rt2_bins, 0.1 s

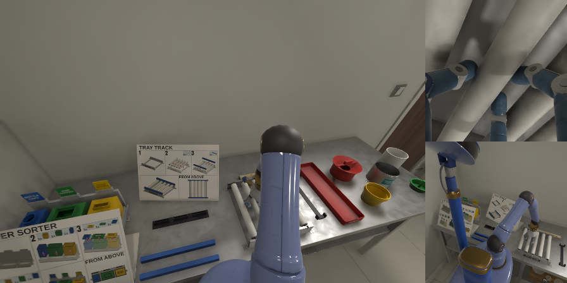R 458 -191 45, 1 0 -100, -1 -100 0, 34, tips 0 -30 146, 18 14 144, -17 14 144. Base. Camera 24 131 827, 77 -18 -61, -23 -97 0

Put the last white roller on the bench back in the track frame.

0 128 128 128 128 128 128 156 128 127 128 129 128 128 127 128 128 128 128 128
